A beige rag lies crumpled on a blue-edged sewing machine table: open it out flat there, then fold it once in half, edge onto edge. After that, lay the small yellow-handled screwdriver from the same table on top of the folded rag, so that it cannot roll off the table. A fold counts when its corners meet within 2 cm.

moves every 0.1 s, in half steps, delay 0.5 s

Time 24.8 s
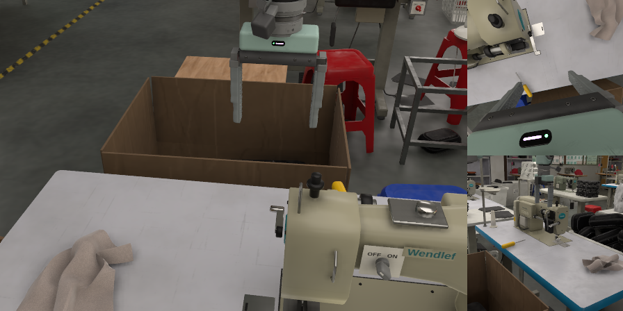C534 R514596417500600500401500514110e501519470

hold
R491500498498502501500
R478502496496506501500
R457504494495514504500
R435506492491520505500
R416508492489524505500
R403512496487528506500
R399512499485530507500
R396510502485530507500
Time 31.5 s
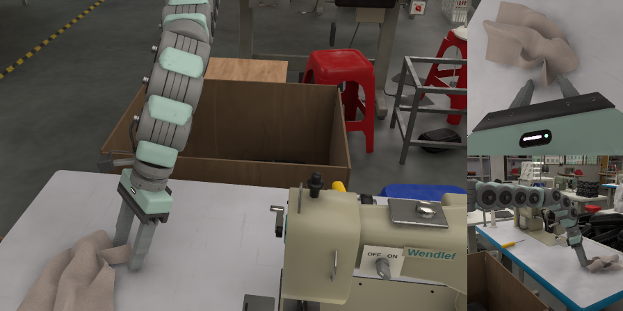C534 R448660405468592479444500583057e476575473

hold
hold
hold
hold
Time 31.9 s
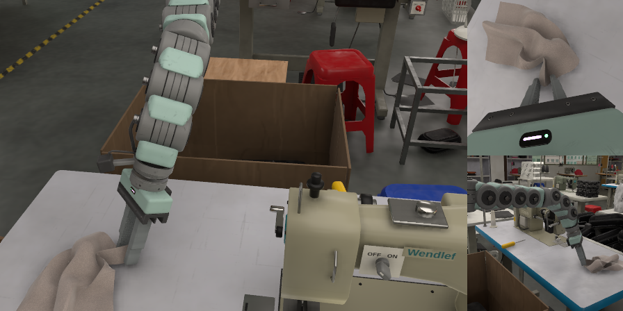C534 R448660405468592479445500583027e476575473

hold
hold
R507496504
R521484506
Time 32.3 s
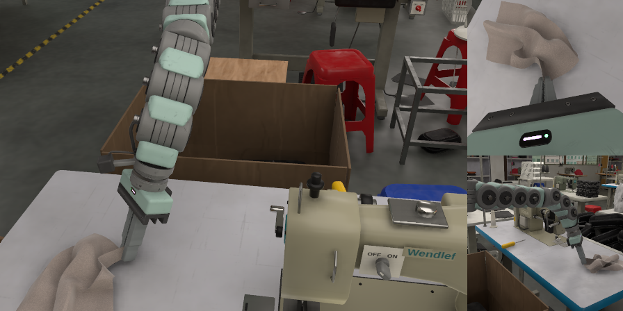C534 R448660405468592479444500583002e476575473

R545466510
R566456512
R586462516e540478515
R599474516e551484510
R604484521
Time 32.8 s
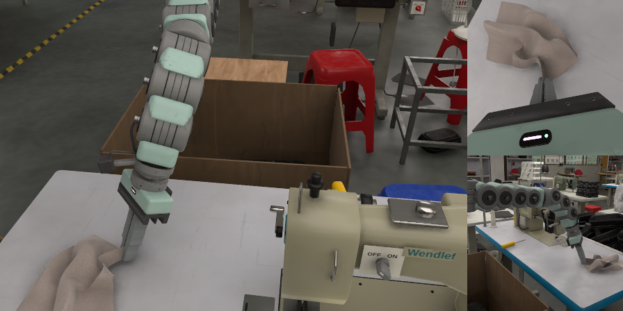C534 R448660405468592479445500583002e476575474

R600492528
R579502535509500489500
R557510537516500476500
R538518543520502469500
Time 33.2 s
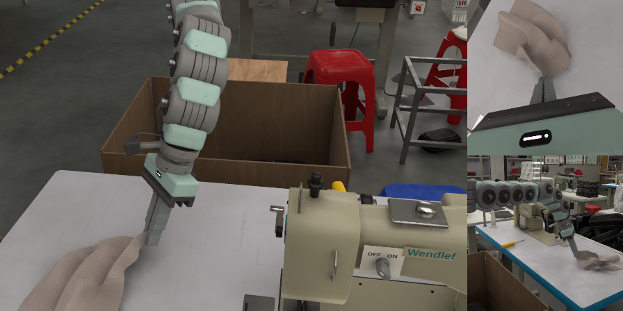C534 R459654407468592478444500583002e481571477

R533524548522502468500
R532524551522500470500
R528522544517500474500e470512498
R523528541513500481500e472500504
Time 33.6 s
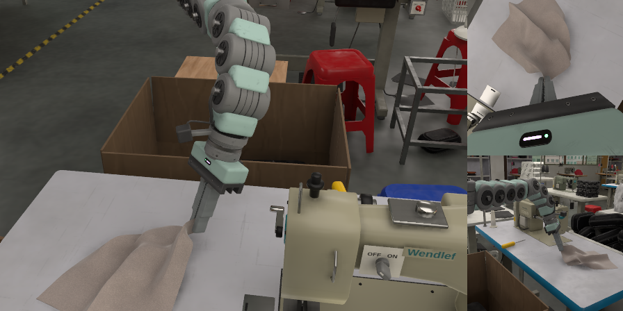C534 R482651414471593480444500583002e491570481

R521530535507500489500e483500513
R519528530e494508521
R515528529e499516519
R511522522
